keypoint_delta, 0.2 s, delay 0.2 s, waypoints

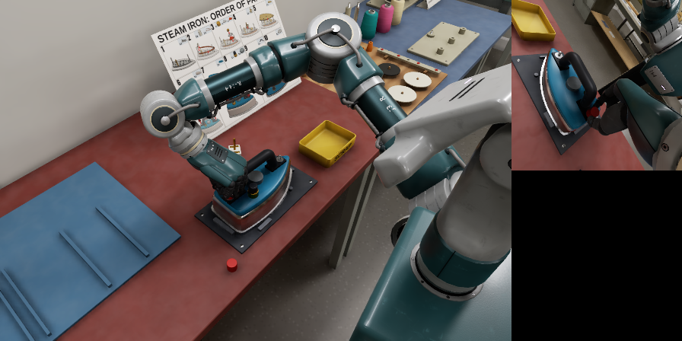R -54 602 513, 0 100 0, 98 0 -19, 7, tips 16 31 124, 16 62 126, 6 45 63, -10 43 56, -22 42 51. Base. Camera 707, 0 72 69, 100 0 0

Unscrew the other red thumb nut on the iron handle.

R500500499495500502504500500t500497500i499503500m500500500r500500501l501500501 B500500500
